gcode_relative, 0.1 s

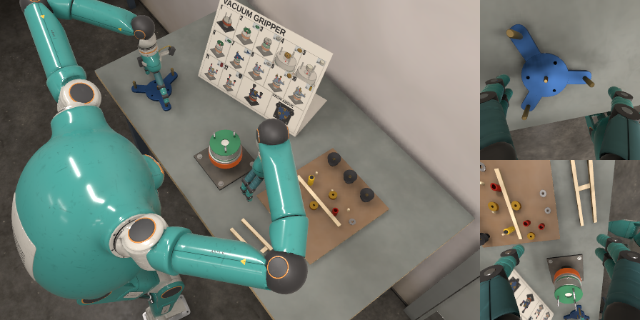R 416 -202 176, 0 0 -100, -100 0 0, 112, tips 0 -65 145, 12 64 147, -12 64 146. L 332 352 56, -1 -13 -99, -8 -99 13, 126, tips 0 83 141, 12 -82 142, -12 -82 142. Base. Camera 63 -672 1284, 25 44 -86, 87 -50 0

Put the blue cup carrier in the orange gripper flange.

T2 G91 G1 X0.3 Y-0.2 Z-1.8
